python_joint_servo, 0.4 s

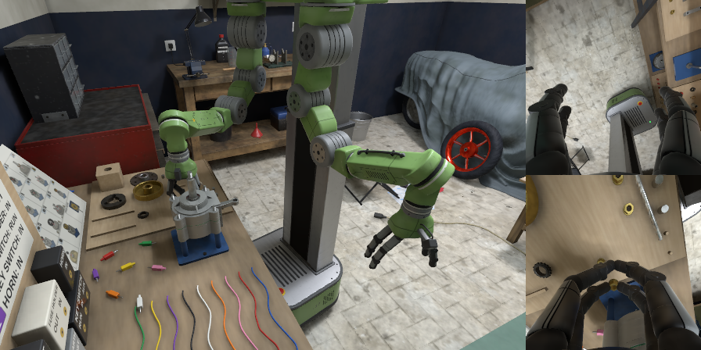R joints -30 -3 54 55 130 134 13, 466 29 69, 0 0 -100, -85 53 0, 0, tips 19 -3 146, 18 7 146, -18 12 146, -18 -12 146. L joints 85 -17 53 76 58 -144 121, 114 573 70, 0 0 -100, 85 -53 0, 126, tips 18 74 147, 18 -74 147, -18 -74 147, -18 74 147. Torso joints 714. Base. Camera 693 832 645, -47 -71 -52, -83 55 -1
right.servo_j([-0.531, -0.056, 0.937, 0.965, 2.270, 2.343, 0.223])
right.gripper.move(0.000)
right.move_thumb(0.019, -0.003, 0.146)
right.move_index(0.018, 0.007, 0.146)
right.move_middle(-0.018, 0.012, 0.146)
right.move_ring(-0.018, -0.012, 0.146)
left.servo_j([1.484, -0.303, 0.926, 1.320, 1.005, -2.522, 2.107])
left.gripper.move(0.126)
left.move_thumb(0.018, 0.074, 0.147)
left.move_index(0.018, -0.074, 0.147)
left.move_middle(-0.018, -0.074, 0.147)
left.move_ring(-0.018, 0.074, 0.147)
torso.move(0.714)
base.move(0.000, 0.000, 0.000)

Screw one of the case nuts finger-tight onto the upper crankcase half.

right.servo_j([-0.564, -0.064, 1.147, 0.826, 2.187, 2.460, -0.314])
right.move_thumb(0.019, 0.007, 0.141)
right.move_index(0.018, -0.008, 0.138)
right.move_middle(-0.018, -0.003, 0.139)
right.move_ring(-0.018, 0.003, 0.139)
